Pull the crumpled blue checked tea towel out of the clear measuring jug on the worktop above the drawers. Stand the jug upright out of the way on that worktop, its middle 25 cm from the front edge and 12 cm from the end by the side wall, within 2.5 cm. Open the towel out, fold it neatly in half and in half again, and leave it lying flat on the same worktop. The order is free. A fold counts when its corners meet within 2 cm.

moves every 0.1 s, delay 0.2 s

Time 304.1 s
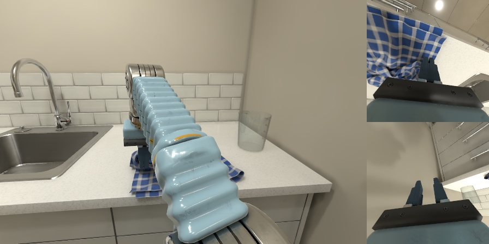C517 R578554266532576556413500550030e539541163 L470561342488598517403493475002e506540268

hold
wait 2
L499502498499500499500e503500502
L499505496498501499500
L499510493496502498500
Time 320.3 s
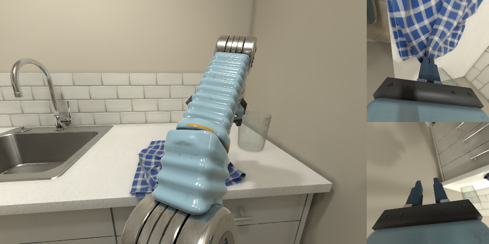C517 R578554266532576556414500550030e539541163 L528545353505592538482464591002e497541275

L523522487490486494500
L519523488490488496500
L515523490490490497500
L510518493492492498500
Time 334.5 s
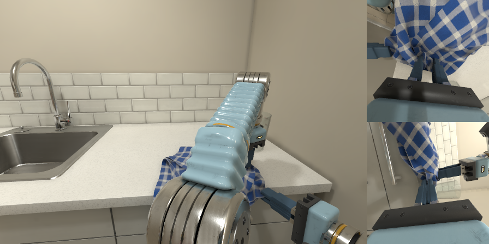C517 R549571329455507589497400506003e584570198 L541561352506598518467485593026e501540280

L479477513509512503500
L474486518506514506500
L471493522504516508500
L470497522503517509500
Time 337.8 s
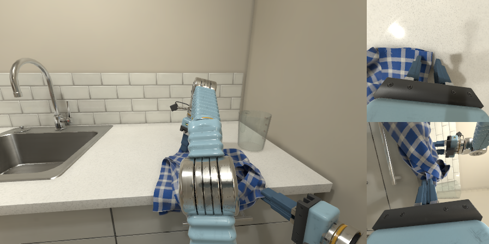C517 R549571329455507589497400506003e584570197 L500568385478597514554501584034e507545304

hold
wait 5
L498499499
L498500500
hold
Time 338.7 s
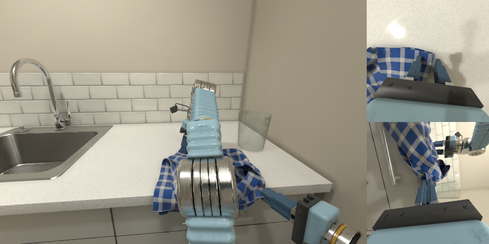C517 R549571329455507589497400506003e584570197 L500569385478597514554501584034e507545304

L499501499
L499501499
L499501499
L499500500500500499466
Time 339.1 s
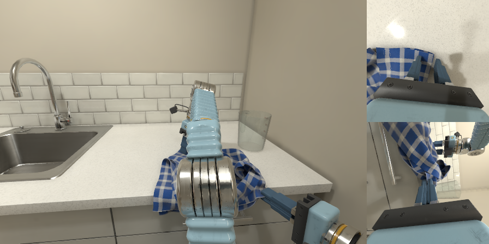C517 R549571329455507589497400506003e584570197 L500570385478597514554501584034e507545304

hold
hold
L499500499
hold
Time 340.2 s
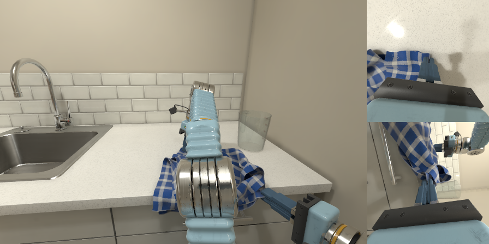C517 R549571329455507589497400506003e584570198 L500570385479597514554500584003e507545304

L496495507502500503500
L496495508502500503500
L496496508502500503500
L497497507
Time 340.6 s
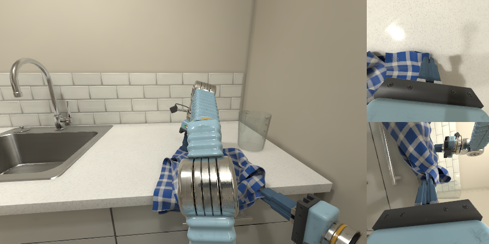C517 R549571329455507589497400506003e584570197 L499569388475595516554500584003e508545305

L497497504501500501500
L498498502
hold
hold
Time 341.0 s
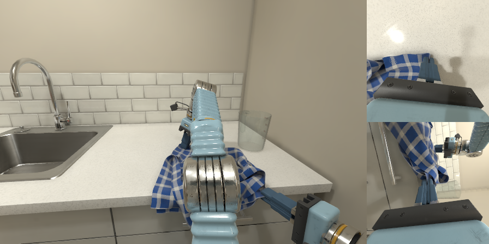C517 R549571329455507589497400506003e584570197 L498569390472595517554500584003e509546307

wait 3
L499498500
L498498502501500501500
L497498505
L497498507
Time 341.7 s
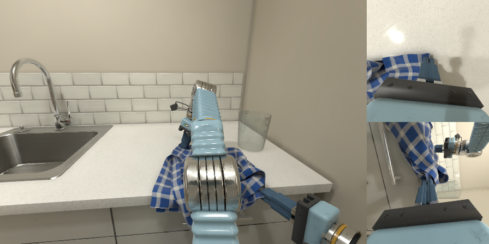C517 R549571329455507589497400506003e584570197 L498569391472594518554500584003e510546308

L497499506
L497499504501500501500
hold
hold
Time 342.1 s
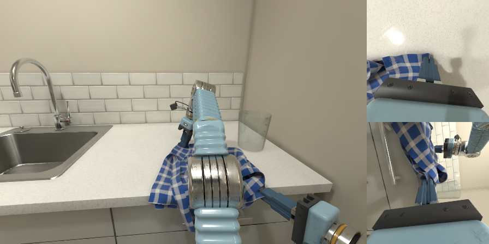C517 R549571329455507589497400506003e584570197 L497569394471594518554500584003e511547310

hold
hold
hold
hold
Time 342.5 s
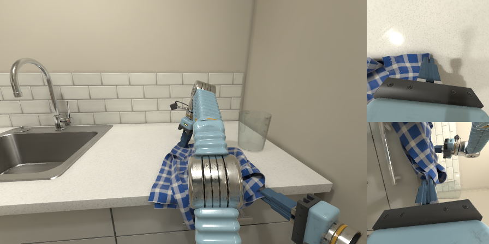C517 R549571329455507589497400506003e584570197 L497569394471594519554500584003e511547310

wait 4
L499499499
L499500499500500500527
hold
hold
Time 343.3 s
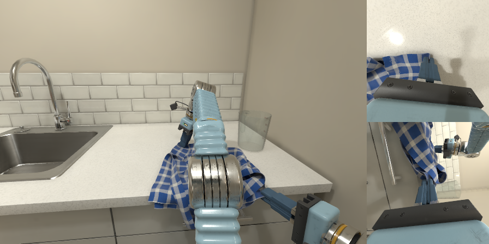C517 R549571329455507589497400506003e584570197 L497569394471594519554500584003e511547310

L500496498501500498500
L501492497503500495500
L501485494505499491500
L502479491506499488500
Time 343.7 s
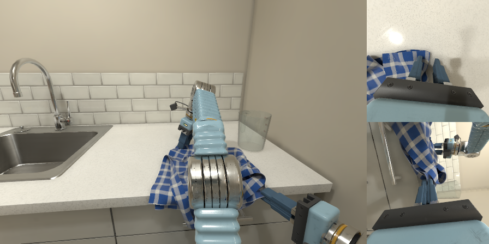C517 R549571329455507589497400506003e584570197 L497568393473594520554497584030e510547309

L502475487507498486500
L501474483508496486506
L497477475507492488500
L494480468505488491500
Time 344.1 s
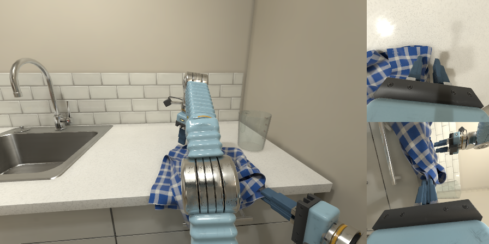C517 R549571329455507589497400506003e584570197 L498559389489595529549480585030e506545304

L491482462504485493500
L489484458503483495500
L488485456502482496500
L490487458502482496500
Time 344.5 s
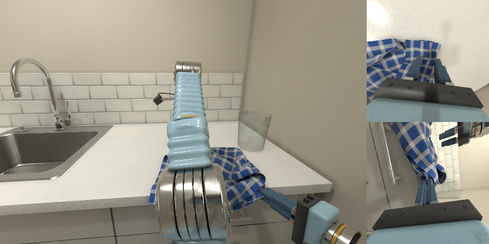C517 R549571329455507589497400506003e585570197 L495552375493594533529470591036e499542289

L492490459502482495500e499498465
L494492459502482495500e502498465
L497495462501483495500
L499498466500485495500
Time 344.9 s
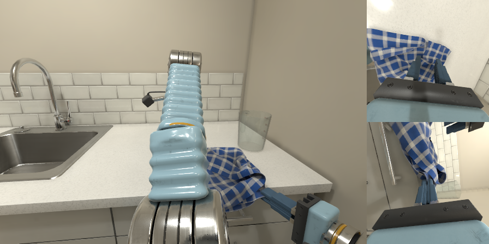C517 R549571329455507589497400506003e584570198 L492549359490593535504466594036e497541274

L499499475500488496500
L499499483500492498500
L499499491500496499500
hold
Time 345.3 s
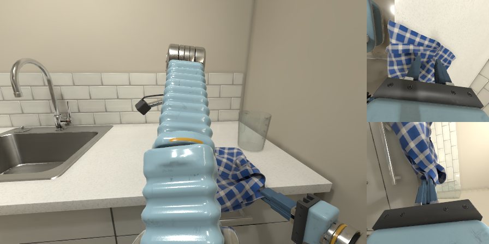C517 R549571330455507589497400506003e584570198 L492548348489594534486465593036e498541265

L499498499
hold
hold
L499500498499504501514
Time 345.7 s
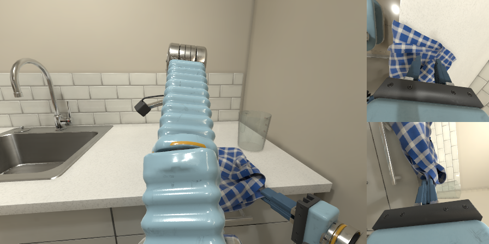C517 R549571330455507589497400506003e584570198 L492548348489594533485465592036e498541264

L499501498498508503500
L499503497497513505500
L499505497496516506500
L498506496496518506500
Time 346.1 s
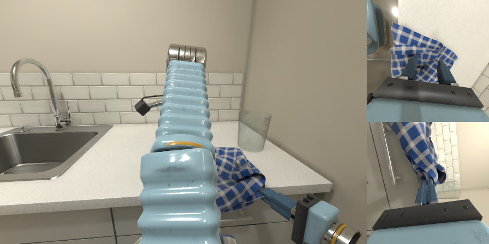C517 R549571329455507589497400506003e584570198 L492549347489594532495467594050e497542264

L498506497495518506500
L499506496495519506500
L499506497495519507500e494501501
L499505496496518506500
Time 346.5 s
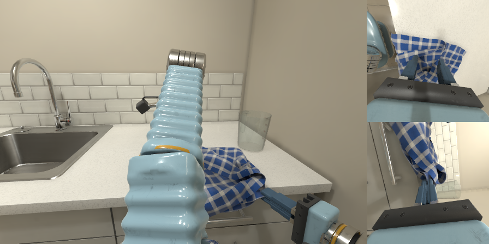C517 R549571329455507589497400506003e584570198 L492552346488595529522474594050e492543264

L499505497495518506500
L498505496495519505500
L499506497495519505500
L499506496495518505500
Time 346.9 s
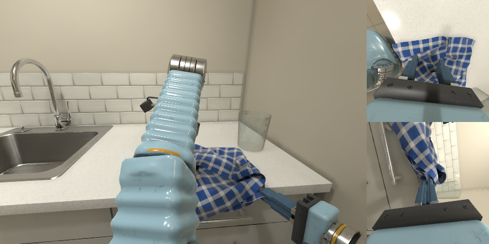C517 R549571329455507589497400506003e584570198 L491555345487596525548484586050e489544265

L499506497495518505500
L498505497495519505500
L499505496495519505500
L499508496495516504500
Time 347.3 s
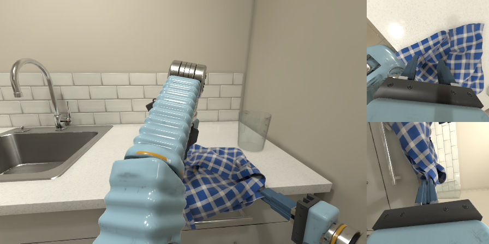C517 R549571329455507589497400506003e585570198 L491558344487597522570493571050e485545266

L500511496495512501500
L500515496494507498500e496502500
L500518496494503497460
L501518497494501496460
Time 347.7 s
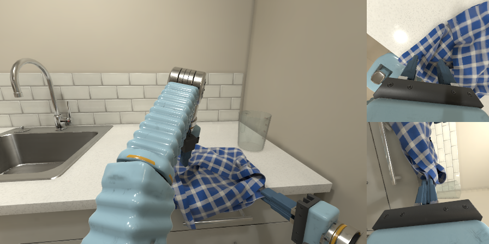C517 R549571329455507589497400506003e585570198 L491563343488598517582500558050e481546266

L500515497495500496460
L500509497497500498468
L499504498499500499500
L500500498
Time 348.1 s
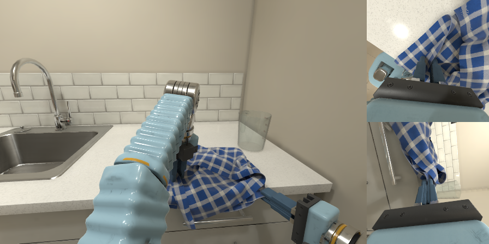C517 R549571329455507589497400506003e585570198 L492570342492599510582501557003e480547266

hold
hold
hold
hold
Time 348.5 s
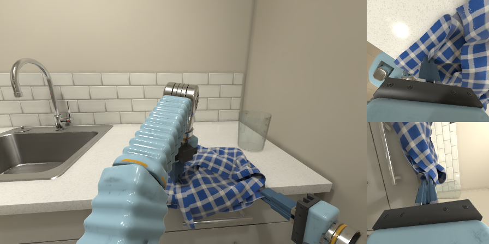C517 R549571330455507589497400506003e585570198 L492570342493599510582500557002e480547266

hold
hold
L500495501501499500500
L500490502503499500500
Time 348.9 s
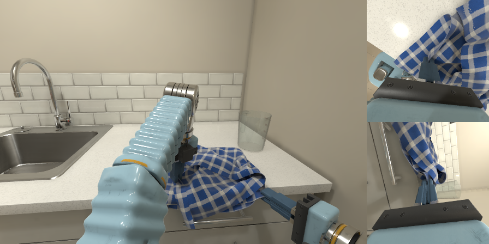C517 R549571330455507589497400506003e585570198 L492570342493599510582500557002e480547266

L501482503506499500500
L501474505508498500500
L501470510509497500500
L501471516509496499500
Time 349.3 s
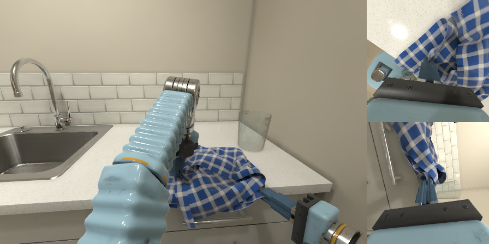C517 R549571330455507589497400506003e585570198 L492564344492598517581496558002e481546267

L501473523509495499500
L501475529509494499500
L500480532508493499500
L499485533506492498500
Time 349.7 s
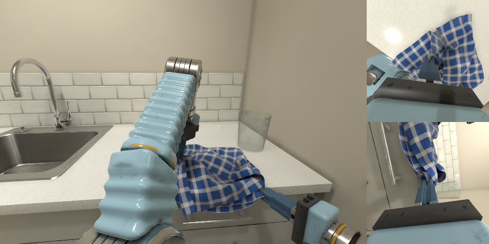C517 R549571330455507589497400506003e584570198 L493553352492596528577488563002e485544273

L499494531503491497500
L500504527501491496500
L500512523498491496500
L500516518496492496500e511499516
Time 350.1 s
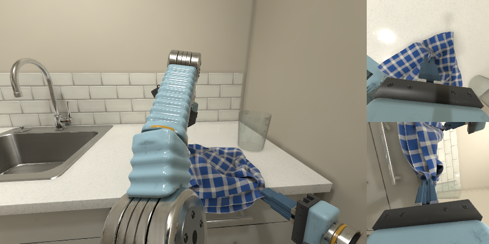C517 R549571329455507589497400506003e584570198 L493551365492595531569483571002e490543283

L500514514497494497500
L499509508498496498500
L499503503499498499500
hold
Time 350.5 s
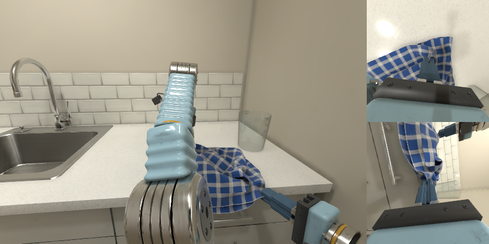C517 R549571329455507589497400506003e585570197 L493557371494596526562483577002e493543288

hold
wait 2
L499502499499500499500
L499505500498500499540
L499508500497500499540
